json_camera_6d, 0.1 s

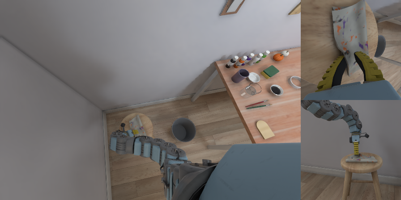R -123 272 973, 43 9 90, 76 -57 -31, 24. Base. Camera 1481, 0 -36 -93
{"arm": {"position": [-0.123, 0.272, 0.973], "rotation": [-0.485, -0.815, 0.319, 0.760, -0.573, -0.308], "gripper": 0.024}, "base": [0.000, 0.000, 0.000]}

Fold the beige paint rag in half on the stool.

{"arm": {"position": [-0.127, 0.275, 0.973], "rotation": [-0.485, -0.814, 0.320, 0.813, -0.555, -0.179], "gripper": 0.026}, "base": [0.000, 0.000, 0.000]}
